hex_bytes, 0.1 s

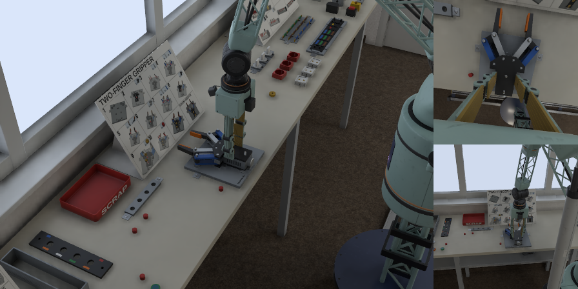R 60 1227 1435, 0 100 0, 46 0 89, 55. Base. Camera 2105, 0 65 76, 100 0 0

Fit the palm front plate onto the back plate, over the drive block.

8008008008008008009F4800800800
